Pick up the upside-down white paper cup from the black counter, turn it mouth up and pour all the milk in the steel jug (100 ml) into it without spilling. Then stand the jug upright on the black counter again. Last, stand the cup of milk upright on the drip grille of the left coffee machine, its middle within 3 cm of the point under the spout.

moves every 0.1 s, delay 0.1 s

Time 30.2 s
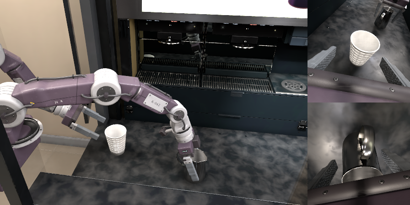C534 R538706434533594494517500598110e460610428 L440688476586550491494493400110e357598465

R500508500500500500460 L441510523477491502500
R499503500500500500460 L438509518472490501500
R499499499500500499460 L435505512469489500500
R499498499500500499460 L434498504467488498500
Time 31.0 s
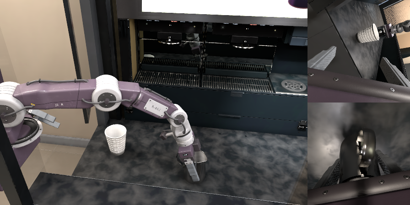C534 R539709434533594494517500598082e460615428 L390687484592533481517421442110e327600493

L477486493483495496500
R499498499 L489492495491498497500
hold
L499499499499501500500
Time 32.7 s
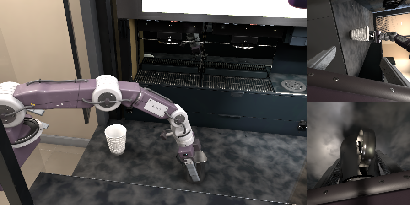C534 R539709434533594494517501598082e460615428 L382683483595525481515409461110e317602497

R497482501500498499500
R495475503500495500500
R490468505501489501500
R486465508501482501500
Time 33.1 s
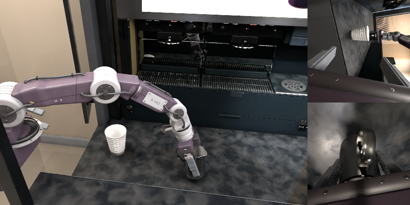C534 R538702436534594495512501599082e460608428 L382683483595525481515409461110e317602497

R483467510500475500500
R481471511500470500500
R481476511500468501500
R481480511500466502500
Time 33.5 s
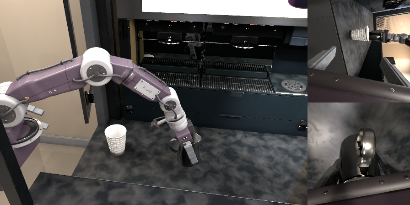C534 R531689440533594508475500597082e456592426 L382683483595524481515409461110e317602497

R480484512499463503500
R478485513499459503500
R476485514499456504500
R474486515498454505500
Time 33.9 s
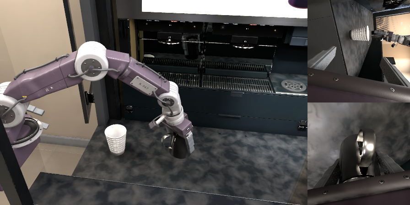C534 R523683445520595522427500569082e454586424 L382683482595525481515409461110e317602497

R472488514496452505500
R472490513495452504500
R472491511494452503500
R472491510493452503500
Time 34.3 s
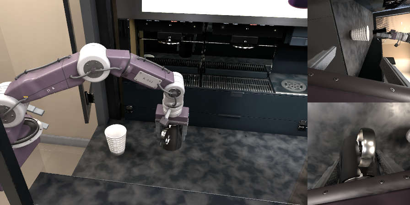C534 R512679451498598522400497507082e454588426 L382683482595525481515409461110e317602497

R473493509491453502500
R474494509490453500500
R474495509490454498500
R475495508489454496500
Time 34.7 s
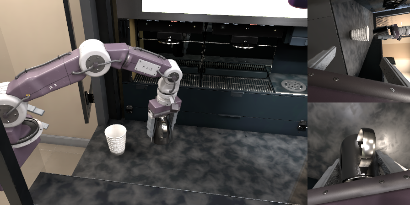C534 R502677455488599503419492442082e453588434 L382683483595525481515409461110e317602497

R476496508489455493500
R477496508489457491500
R478497507489461489500
R479498507489466487500
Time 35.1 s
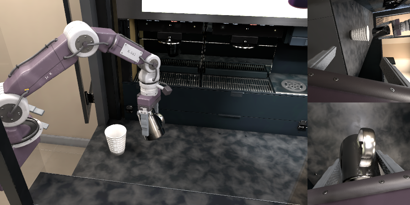C534 R493676459505598483468485406082e443577443 L382683483595525481515409461110e317602497

R481499507491473486500
R483499507494481487500
R487500506497489491500
R492500504499494494500
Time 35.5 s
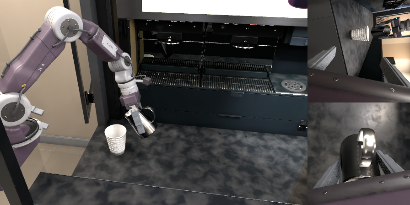C534 R485677462531593478500477403082e431568448 L382683483595524481515409461110e317602497

R496499501 L499500499
hold
hold
hold
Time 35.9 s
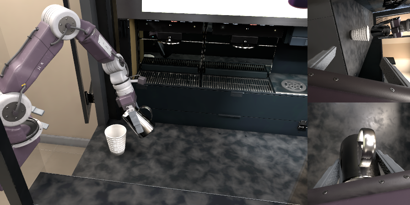C534 R484677463535591479502477403082e428567449 L382683483595525481515409461110e317602497

R498498498499500498500
R498499498498500495500
R498500498497501491500
R497500497496501487500
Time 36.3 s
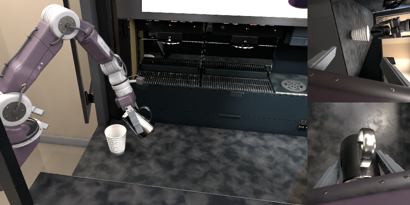C534 R484677462539589477501475403082e428567450 L382683482595525481515409461110e317602497

R496500498495500484500
R495499500495500482500
R495499501496500482500
R496498502497499484500
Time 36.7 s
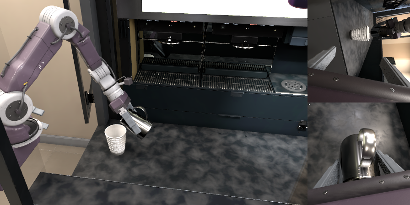C534 R483678462559576472494469405082e424570457 L382683483595525481515409461110e317602497

R497497502497499486500
R496497501498500488500
R496497500498500490500
R496497500498500492500
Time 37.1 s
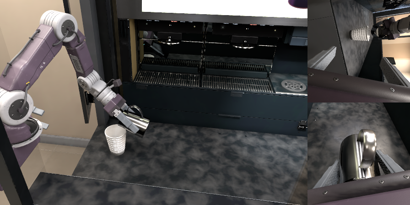C534 R482678463573561470488468406082e421576466 L382683483595525481516409461110e317602497

R495496499497500492500
R495496499497500492500
R496496500498500492500
R497496500498500491500
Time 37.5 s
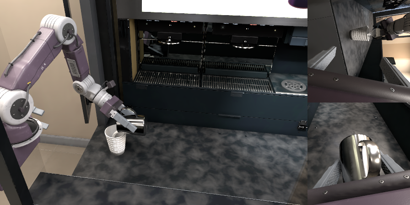C534 R481677463579552468485466407083e419579469 L382683483595525481515409461110e317602497

R496495500498500491500
R496495500498500492500
R496495499498500492500
R496494500498500491500
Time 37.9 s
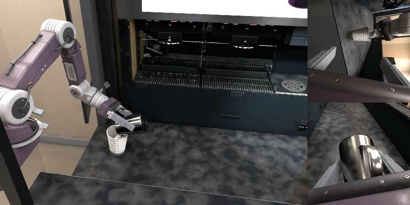C534 R480675464585541467480466408082e416584473 L382683483595525481515409461110e317602497

R495493500498500491500
R495493500498500492500
R495493499497500492500
R495493500497500491500
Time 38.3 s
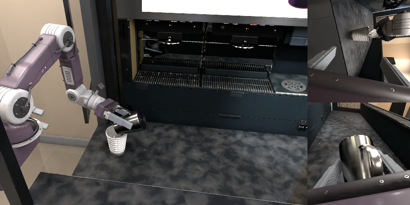C534 R478673464589530466476466409082e414589477 L382683483595525481515409461110e317602497

R494492501497500489500
R493491501497500488500
R492490500497500487500
R492490501497500486500
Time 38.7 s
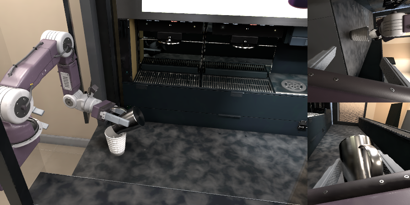C534 R476670465593514465471466411082e411596481 L382683483595525481515409461110e317602497

R493492501497500488500
R494494500497500491500
R495496499498500494500
R497497499
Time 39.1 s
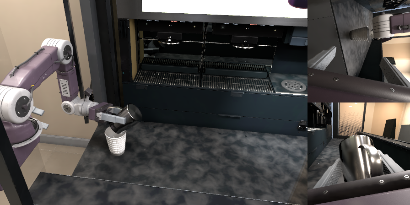C534 R474667465593498464466467412082e408605484 L382683483595525481515409461110e317602497

hold
L499499499
hold
hold
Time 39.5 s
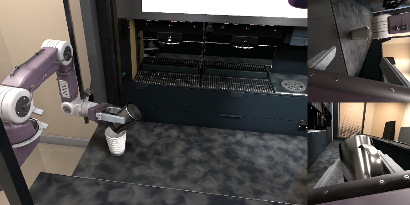C534 R473667465593496464465468412082e408606484 L382683483595524481515409461110e317602497

hold
hold
R500499499
hold
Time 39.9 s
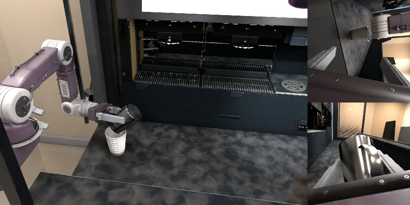C534 R473667465593497464465468412082e408606484 L382683483595524481515409461110e317602497

hold
R499499499
hold
hold
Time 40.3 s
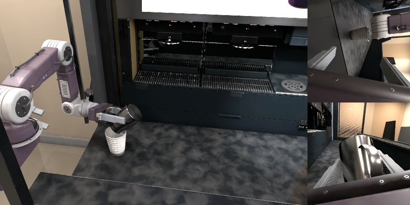C534 R474667466593497464465468412082e408606484 L382683483595525481515409461110e317602497

R502501498501500503500
R505504497503500508500
R508508496504500515500
R511512496506500521500
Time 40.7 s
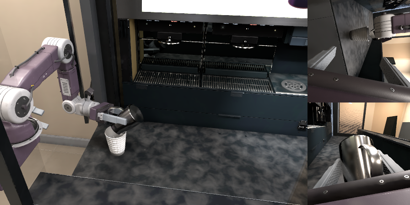C534 R475669465593505465468467411082e409604483 L382683483595524481515409461110e317602497

R512516495507501527500
R511517495508501530500
R509514494508501530500
R507510494507501530500
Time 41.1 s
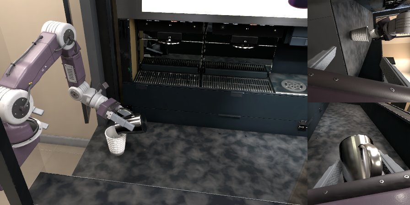C534 R480676463583544466481465408082e416586475 L382683483595524481515409461110e317602497

R505505495507501529500
R504501497507501527500
R503497499507500524500
R503495500507499522500
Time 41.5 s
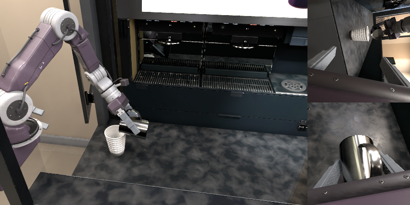C534 R483679462557576470493468405082e424572459 L382683482595524481515409461110e317602497

R504495499506500519500
R505495498506501518500
R507496498506504518500
R510496497506508520500
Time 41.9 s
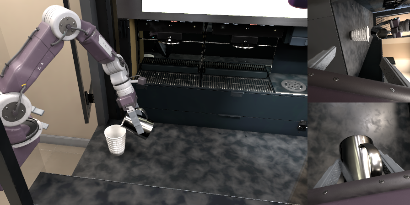C534 R486677461533592478500476403082e429567450 L382683483595524481515409461110e317602497

R510498500509514522500
R509501505513520524500
R507505509516526523500
R506510512517532521500
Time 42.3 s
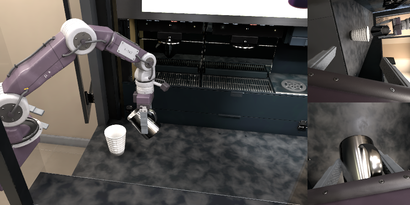C534 R490677463497599488482488402082e441576445 L382683483595525481515409461110e317602497

R506520513516537516500
R507530514514538512500
R506540512511535508500
R505546509507529504500
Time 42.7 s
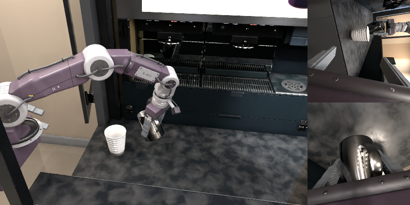C534 R495689470477595521433500426082e455598437 L382683482595525481516409461110e317602497

R502546505502520502500
R499540502500511501500
R497529500500505500500
R497518499
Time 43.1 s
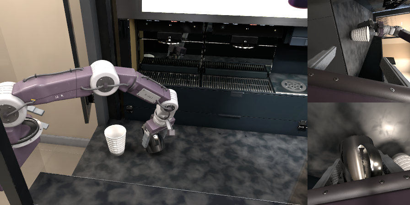C534 R496705471479594528420500440082e457606436 L382683483595525481516409461110e317602497

R497510498
R498505499499500500528
R498502499
hold
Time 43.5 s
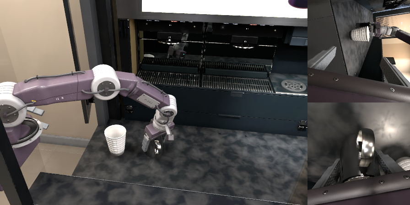C534 R496709471480594528419500441099e458610436 L382683482595525481515409461110e317602497

hold
hold
hold
R500493499
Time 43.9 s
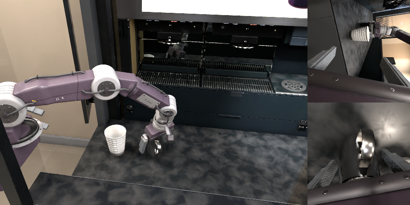C534 R496709471480594527419500441110e458611436 L382683483595525481515409461110e317602497

R500486498
R502473495
R503462492501501500500
R504455489501506502500
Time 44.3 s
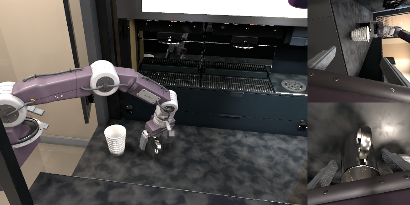C534 R497702470480594527419500441110e458606436 L382683483595525481515409461110e317602497

R504456485502512505500
R503465481503523508500
R502477478504532512500
R500486477504539516500
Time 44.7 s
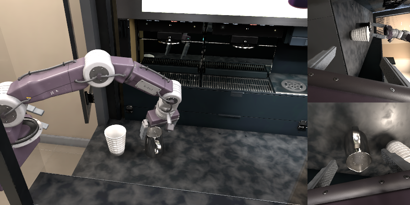C534 R499686464481591535407495463110e456595430 L382683483595524481515409461110e317602497

R499491477505542519500
R496494479505543521500
R494496482505542522500
R491498485504541524500
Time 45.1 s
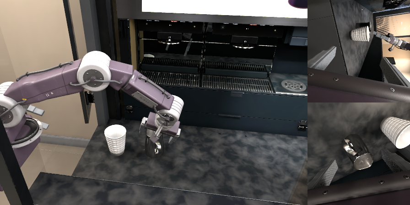C534 R499683455483583553408468521110e456591418 L382683482595525481515409461110e317602497

R489499487504540526500
R487500490504538528500
R485502493505537529500
R482504496504536531500
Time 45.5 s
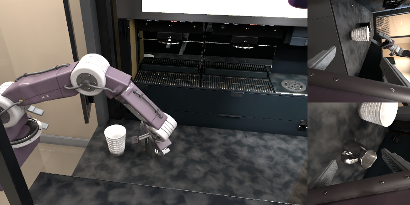C534 R494683450487574566452437562110e456589410 L382683482595524481515409461110e317602497

R480504499504535532500
R477505502504533534500
R474506504504531535500
R471507508503530537500
